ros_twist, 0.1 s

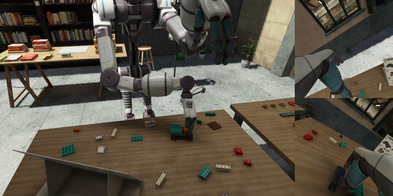R 641 162 65, 1 -1 -100, 93 -36 1, 13, tips 22 35 153, 23 81 154, 9 56 78. L 859 44 574, 0 0 -100, -100 0 0, 119, tips 21 14 152, 30 -130 154, 6 -130 154. Base. Camera 1313 -267 723, -83 23 -52, 27 96 -1

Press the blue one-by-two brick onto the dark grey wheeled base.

right_twist: {linear: {x: -0.003, y: 0.001, z: -0.014}, angular: {x: 0.00, y: 0.00, z: 0.00}}
right_gripper: {position: 0.000}
right_thumb: {thumb_x: 0.000, thumb_y: 0.000, thumb_z: 0.000}
right_index: {index_x: 0.000, index_y: 0.000, index_z: 0.000}
right_middle: {middle_x: 0.000, middle_y: 0.000, middle_z: 0.000}
left_twist: {linear: {x: 0.000, y: 0.000, z: 0.000}, angular: {x: 0.00, y: 0.00, z: 0.00}}
left_gripper: {position: 0.119}
left_thumb: {thumb_x: 0.000, thumb_y: 0.000, thumb_z: 0.000}
left_index: {index_x: 0.000, index_y: 0.000, index_z: 0.000}
left_middle: {middle_x: 0.000, middle_y: 0.000, middle_z: 0.000}
cmd_vel: {linear: {x: 0.000, y: 0.000}, angular: {z: 0.00}}
